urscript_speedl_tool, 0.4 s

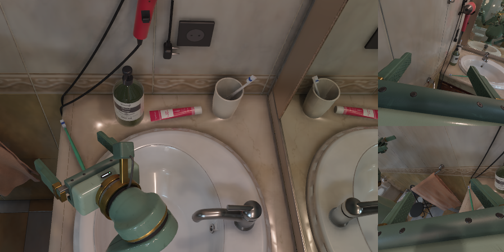R -139 663 315, -65 33 69, 76 22 61, 110. L -665 599 519, 89 16 43, 42 7 -91, 110. Camera 1015, 8 86 49, 100 -10 0

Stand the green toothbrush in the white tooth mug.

speedl(in_tool([-0.096, 0.023, 0.036, 0.00, 0.00, 0.00]), a=5) # right
rq_move(0) # right
speedl(in_tool([-0.107, 0.003, 0.018, 0.00, 0.00, 0.00]), a=5) # left
rq_move(0) # left
